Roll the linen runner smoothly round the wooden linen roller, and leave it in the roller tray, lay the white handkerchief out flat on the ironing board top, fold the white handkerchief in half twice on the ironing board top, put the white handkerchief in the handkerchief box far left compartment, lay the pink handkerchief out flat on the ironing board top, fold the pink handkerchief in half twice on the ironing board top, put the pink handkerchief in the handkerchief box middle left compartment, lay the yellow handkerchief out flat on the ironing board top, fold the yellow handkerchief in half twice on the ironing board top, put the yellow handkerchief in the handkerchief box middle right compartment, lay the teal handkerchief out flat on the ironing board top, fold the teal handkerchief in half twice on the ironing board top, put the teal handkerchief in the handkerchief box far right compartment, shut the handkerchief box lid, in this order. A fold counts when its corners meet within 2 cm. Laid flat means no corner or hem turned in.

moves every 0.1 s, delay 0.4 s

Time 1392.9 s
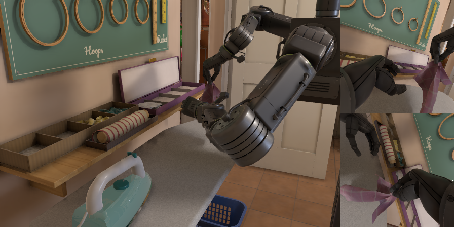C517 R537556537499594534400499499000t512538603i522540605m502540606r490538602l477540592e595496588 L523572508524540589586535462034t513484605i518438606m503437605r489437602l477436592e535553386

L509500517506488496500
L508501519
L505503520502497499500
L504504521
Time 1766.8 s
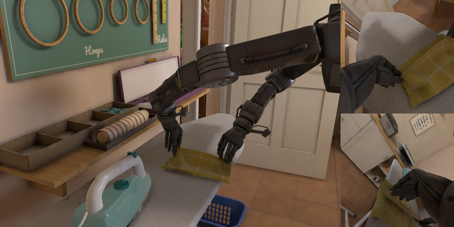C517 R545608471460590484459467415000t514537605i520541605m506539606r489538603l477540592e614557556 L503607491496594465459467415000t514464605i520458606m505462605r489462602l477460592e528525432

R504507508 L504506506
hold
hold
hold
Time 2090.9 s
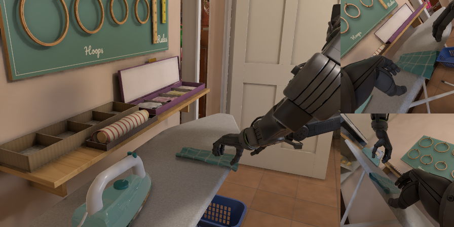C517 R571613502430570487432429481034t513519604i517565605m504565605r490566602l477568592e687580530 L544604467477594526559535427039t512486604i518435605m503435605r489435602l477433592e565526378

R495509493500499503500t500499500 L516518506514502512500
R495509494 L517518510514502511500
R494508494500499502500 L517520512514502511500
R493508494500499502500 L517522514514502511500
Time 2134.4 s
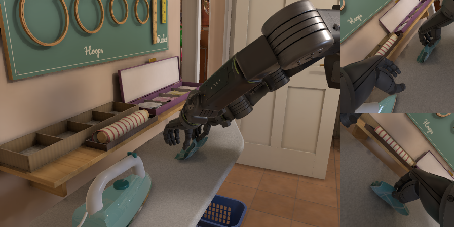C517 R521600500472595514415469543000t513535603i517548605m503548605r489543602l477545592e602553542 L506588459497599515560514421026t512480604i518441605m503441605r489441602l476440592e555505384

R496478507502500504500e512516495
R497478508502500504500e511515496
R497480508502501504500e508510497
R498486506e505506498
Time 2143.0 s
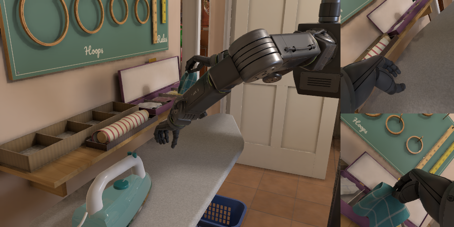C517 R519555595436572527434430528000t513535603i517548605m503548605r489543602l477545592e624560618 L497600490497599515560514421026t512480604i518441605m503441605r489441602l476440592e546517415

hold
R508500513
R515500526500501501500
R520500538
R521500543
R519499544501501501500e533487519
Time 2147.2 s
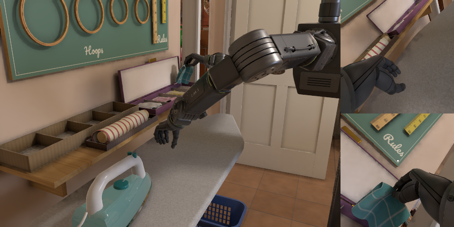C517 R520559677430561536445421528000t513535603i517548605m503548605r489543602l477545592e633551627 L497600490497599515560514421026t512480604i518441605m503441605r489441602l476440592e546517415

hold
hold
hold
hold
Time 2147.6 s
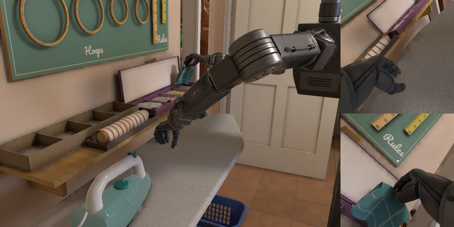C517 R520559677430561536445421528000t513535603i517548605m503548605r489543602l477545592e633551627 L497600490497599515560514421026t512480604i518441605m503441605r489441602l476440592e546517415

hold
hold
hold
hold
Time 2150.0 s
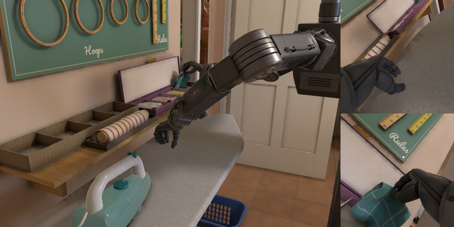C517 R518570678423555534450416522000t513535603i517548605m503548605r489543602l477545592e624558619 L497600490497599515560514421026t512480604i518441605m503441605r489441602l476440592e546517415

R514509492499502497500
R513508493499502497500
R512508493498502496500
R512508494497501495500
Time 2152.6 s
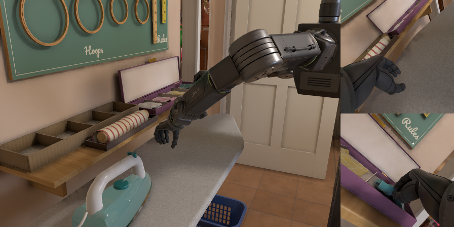C517 R534585670445579528430438536000t513535603i517548605m503548605r489543602l477545592e646556627 L497600490497599515560514421026t512480604i518441605m503441605r489441602l476440592e546517415

R498505502494500489500l500499500
R498503501496500491500
hold
hold
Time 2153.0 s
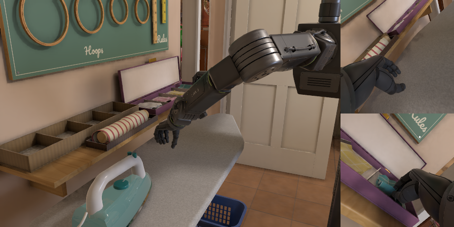C517 R533587670454586523424449540000t513535603i517548605m503548605r489543602l477545592e642548630 L497600490497599515560514421026t512480604i518441605m503441605r489441602l476440592e546517415

hold
hold
hold
hold
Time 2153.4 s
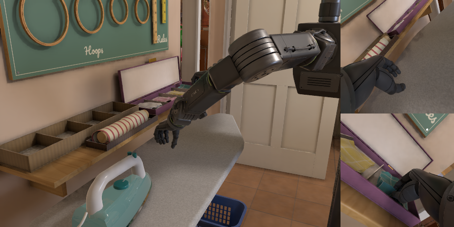C517 R533589671463591519419459542000t513535603i517548605m503548605r489543602l477544592e638542631 L497600490497599515560514421026t512480604i518441605m503441605r489441602l476440592e546517415

R499499501
R498498501t501509497i500493498m500497499r500502500l500502500
R496498502t500496500i500502499m500504499r500508500l500510500
R495497503t499487502i501508500m500509500r500513500l500513500
Rt499486501i500510500m500509500r501509500l500510500
R499498502t500493502i500504501m500502501r500504500l500503500
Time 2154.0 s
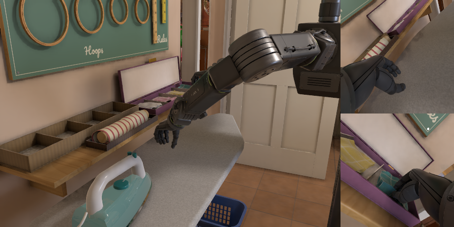C517 R533589671464591519419459542000t513535603i517548605m503548605r489543602l477544592e637542631 L497600490497599515560514421026t512480604i518441605m503441605r489441602l476440592e546517415

R500494500t500495500i500504500m500503500r500505500l500505500
R501489499
R501485499t500497500m500503500r500505500l500505500
R502484500t500498500
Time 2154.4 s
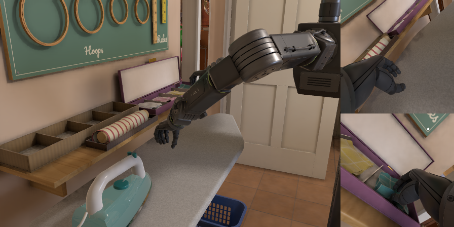C517 R531588672464591519419459542016t512526604i518554605m503555605r489553602l477555592e635541631 L497600490497599515560514421026t512480604i518441605m503441605r489441602l476440592e546517415

R502488500i500501500r500501500
hold
hold
hold
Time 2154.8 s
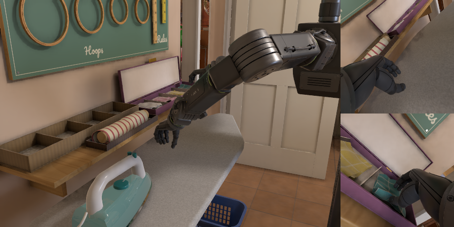C517 R531585672464591519419459542024t512521604i518558605m503558605r489558602l477560592e636540631 L497600490497599515560514421026t512480604i518441605m503441605r489441602l476440592e546517415

hold
hold
R501500500
R500500500t500501500r500498500l500498500
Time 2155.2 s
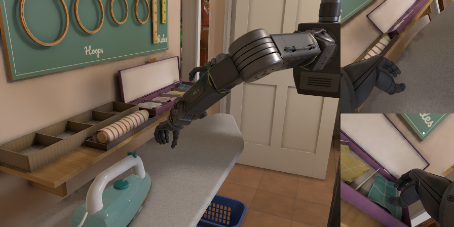C517 R531582672464591519419459542026t512520604i518559605m503558605r489559602l476561592e636539632 L497600490497599515560514421026t512480604i518441605m503441605r489441602l476440592e546517415

R498500501500501501500t501506499i500498500m500498500
R496500501500502501500t500502500
R494500502501503502500t501506499i500497500
R494501502t500498500i500499500
R494501502501503501500
R494501502501503501500
R494500502501503501500
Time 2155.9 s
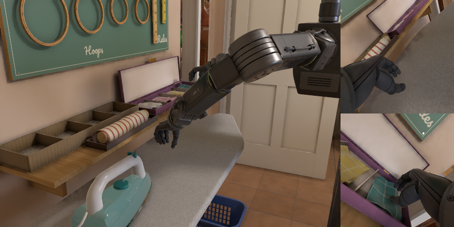C517 R530582672464591519419459543021t513524604i518557605m503557605r489557602l476559592e636539632 L497600490497599515560514421026t512480604i518441605m503441605r489441602l476440592e546517415

R494500502501503501500
R494500502501503502500t500501500i500498500m500498500r500498500l501498500
R493500502501503502500t500502500m500499500
R493500502501503502500t501508498i500496499m500497499
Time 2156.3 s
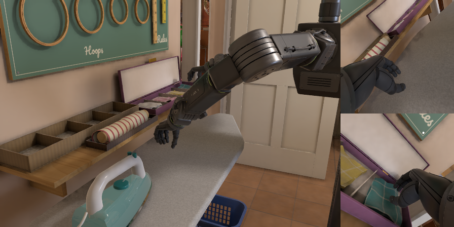C517 R528582673463591521421458545022t513522604i518556605m503556605r489557602l476559592e633540631 L497600490497599515560514421026t512480604i518441605m503441605r489441602l476440592e546517415

R494501502501504502500t500500501i500499500m500499500l500499500
R493501501t500505499i500497499m500498499
R493501502501504502500t499498501i500501500m500501500
R493501502501504501500
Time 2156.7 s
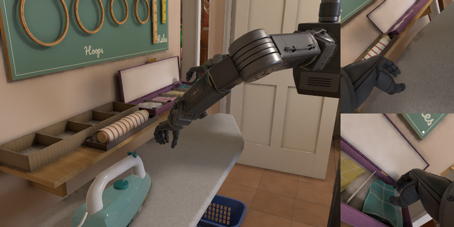C517 R526582674463590523423456547020t513523604i518555605m503555605r489556602l477558592e631541630 L497600490497599515560514421026t512480604i518441605m503441605r489441602l476440592e546517415

R493501502501504501500i500502501
R494501502501504501500t500499500r500498500l500498500
R494500502501504502500t501506499i500498500m500499500
R494500502502504502500t500501500i500499500m500501500
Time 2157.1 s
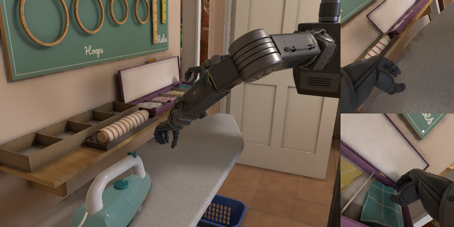C517 R524582675462589525426455549014t513527604i518552604m503553605r489555602l477557592e628543628 L497600490497599515560514421026t512480604i518441605m503441605r489441602l476440592e546517415

R494500503502504502500t500507499i500496499m500499500
R494500503502504502500t499498500i500499500
R494500503501505502500t500502500i500498500m500499500
R494500503501505503500t501506498i500497499m500498499r500498500l500498500
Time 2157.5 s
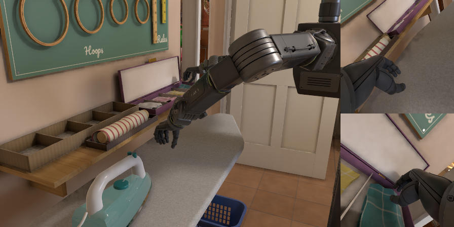C517 R521582675462588527428453552016t513526604i518554605m503555605r489554602l477555592e625544627 L497600490497599515560514421026t512480604i518441605m503441605r489441602l476440592e546517415

R494500503502506503500t500500501i500499501m500497501
R495501503502506503500t500502499i500498499m500499500
R495501503502506503500t499496502i500501501m500500501
R495502503502505502500m500499500
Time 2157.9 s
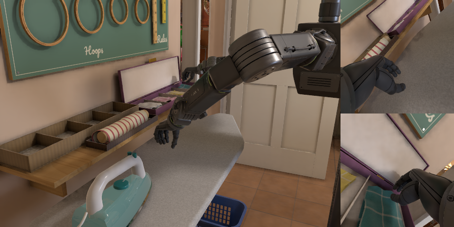C517 R519582677462587531431451554012t513528604i518552605m503554605r489553602l477555592e622545625 L497600490497599515560514421026t512480604i518441605m503441605r489441602l476440592e546517415

R495502504t500497501
R495503504501502501500t500499500
R496504505
R497506504
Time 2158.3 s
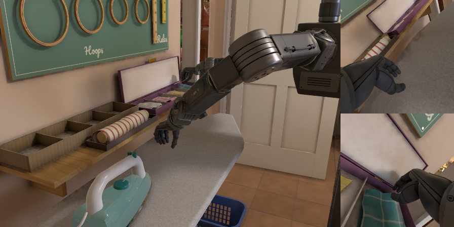C517 R517582678461586534436448557008t513531604i517549605m503552605r489551602l477553592e619547623 L497600490497599515560514421026t512480604i518441605m503441605r489441602l476440592e546517415

R498507505
R499508505
R500508504
R501508503
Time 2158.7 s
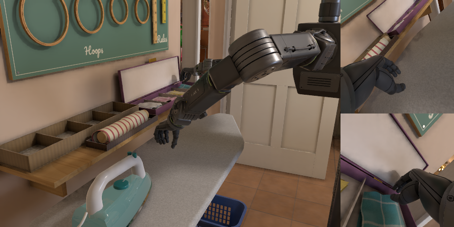C517 R515583679461585536439447558011t512528605i518551606m503551605r489551602l477553592e615547620 L497600490497599515560514421026t512480604i518441605m503441605r489441602l476440592e546517415

R501508502
R501508502
R502507502
R501507502
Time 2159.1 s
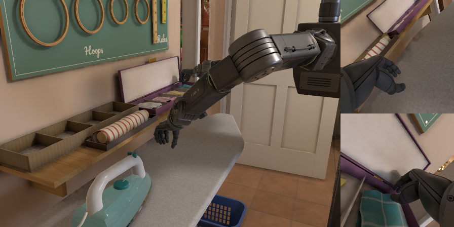C517 R515585681461585536439447558011t512528605i518551606m503551605r489551602l477553592e612547618 L497600490497599515560514421026t512480604i518441605m503441605r489441602l476440592e546517415

R501506501
R501506500
R501505500
hold
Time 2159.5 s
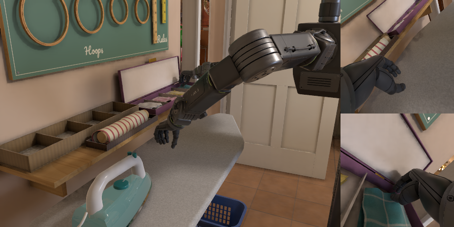C517 R515587682461585536439447558011t512528605i518551606m503551605r489551602l477553592e611547617 L497600490497599515560514421026t512480604i518441605m503441605r489441602l476440592e546517415

hold
hold
hold
hold
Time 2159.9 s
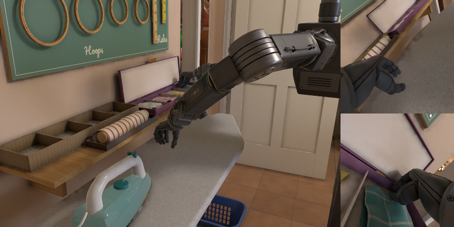C517 R515589682461585536439447558011t512528605i518551606m503551605r489551602l477553592e609548616 L497600490497599515560514421026t512480604i518441605m503441605r489441602l476440592e546517415

R503500501501501501500
R504499503
R505500505502501502500
R505500505502501502500
R505501506502502502500
R505501506502502502500
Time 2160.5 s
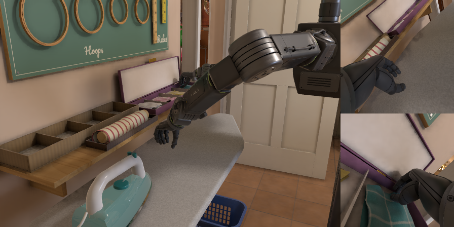C517 R514590682461584537439446558011t512528605i518551606m503551605r489551602l477553592e609548615 L497600490497599515560514421026t512480604i518441605m503441605r489441602l476440592e546517415

R505500507502502502500
R505500507
R505500507502501502500
R504500507502501502500
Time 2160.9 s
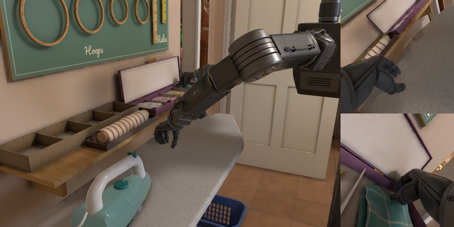C517 R516589684460583539441444558011t512528605i518551606m503551605r489551602l477553592e610549616 L497600490497599515560514421026t512480604i518441605m503441605r489441602l476440592e546517415

R504501506502502502500
R503501505
R503500503501502501500
R502497502501501501500
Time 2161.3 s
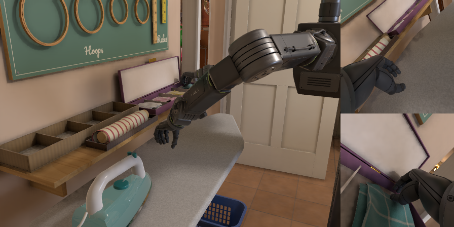C517 R517589686459582541443442558010t512528604i518551606m503551605r489551602l477553592e609549615 L497600490497599515560514421026t512480604i518441605m503441605r489441602l476440592e546517415

R503495501
R502493501
R501492500
R501492500
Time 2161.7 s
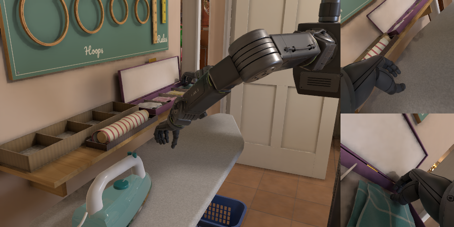C517 R517589688458580543445440558010t513528604i518551606m503551605r489551602l477553592e608549614 L497600490497599515560514421026t512480604i518441605m503441605r489441602l476440592e546517415

R501492499
R501492498
R501492497500499500500
R501493497500498500500
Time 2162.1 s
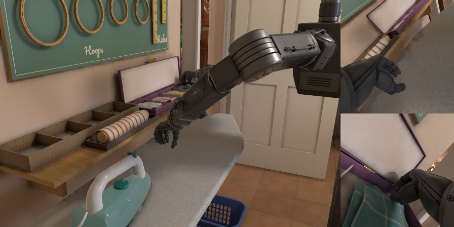C517 R518588688458580544445440558010t513528604i518551606m503551605r489551602l477553592e609549615 L497600490497599515560514421026t512480604i518441605m503441605r489441602l476440592e546517415

R502493496
R501494495499497500500
R502494495
R501495495
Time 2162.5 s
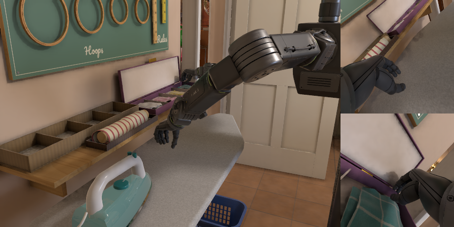C517 R517585688458580544445440558010t513528604i518551606m503551605r489551602l477553592e611549616 L497600490497599515560514421026t512480604i518441605m503441605r489441602l476440592e546517415

R501495494500498500500e507497507
R501495494
R501495494
R501495494500499500500
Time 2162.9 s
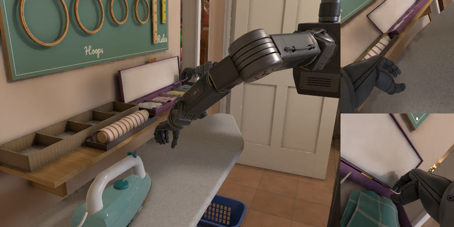C517 R517583687457580542444440557010t513528604i518551606m503551605r489551602l477553592e614549618 L497600490497599515560514421026t512480604i518441605m503441605r489441602l476440592e546517415

R501495494500498500500
R501496494
R501496493
R500496493499499500500
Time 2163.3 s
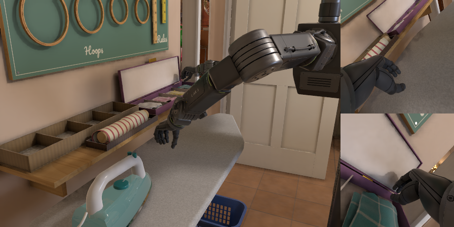C517 R517581685457580542443440556010t513528604i518551606m503551605r489551602l477553592e616548620 L497600490497599515560514421026t512480604i518441605m503441605r489441602l476440592e546517415

R501496493
R501496493500499500500
R501496492500499500500
R501496492500498500500
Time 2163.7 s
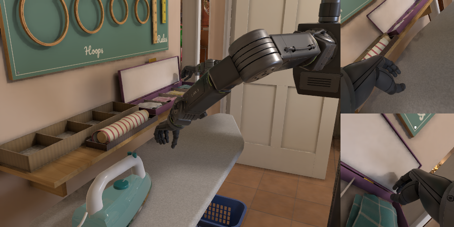C517 R517580683456580541442440555010t513528604i518551606m503551605r489551602l477553592e618548622 L497600490497599515560514421026t512480604i518441605m503441605r489441602l476440592e546517415

R501497492
R501497493
R501496493500499500500
R501496493
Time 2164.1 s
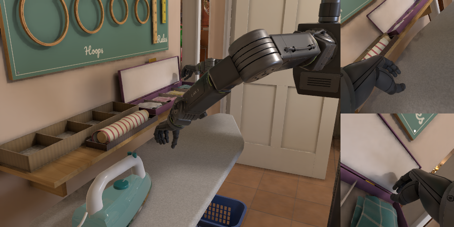C517 R517578681456580540441440555010t513528604i518551606m503551605r489551602l477553592e620548622 L497600490497599515560514421026t512480604i518441605m503441605r489441602l476440592e546517415

R501497494500499500500
R501498495
hold
hold
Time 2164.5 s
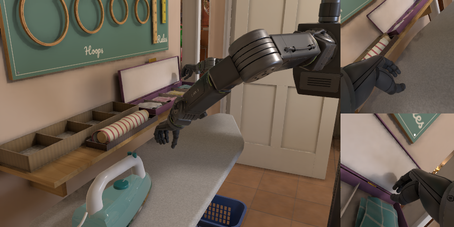C517 R517577679456580540441440554010t513528604i518551606m503551605r489551602l477553592e621548623 L497600490497599515560514421026t512480604i518441605m503441605r489441602l476440592e546517415

hold
hold
R501501501
R502503502499500499500
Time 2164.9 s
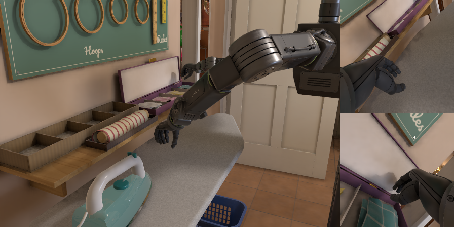C517 R517576677455580539440441554010t513528604i518551606m503551605r489551602l477553592e622548624 L497600490497599515560514421026t512480604i518441605m503441605r489441602l476440592e546517415

R502505503
R502506504
R502506505
R502506505500501500500
R501506505
R502507504
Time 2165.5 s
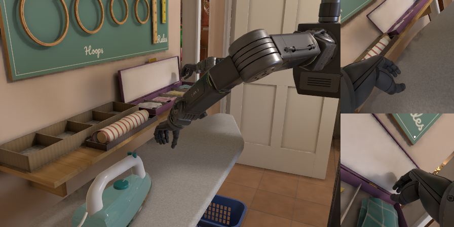C517 R517577678456581539440441554010t513528604i518551606m503551605r489551602l477553592e622548624 L497600490497599515560514421026t512480604i518441605m503441605r489441602l476440592e546517415

R502507504500501499500
R502507504499501499500
R502507505
R501507504
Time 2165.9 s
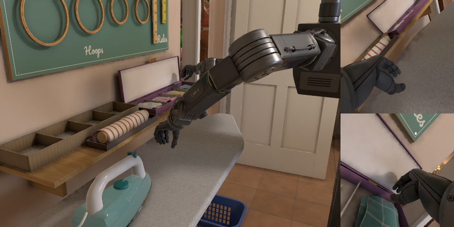C517 R518579679456581539440442554010t513528604i518551606m503551605r489551602l477553592e621548623 L497600490497599515560514421026t512480604i518441605m503441605r489441602l476440592e546517415

R501507504
R501507504500501499500
R501507504
R501507503499501499500
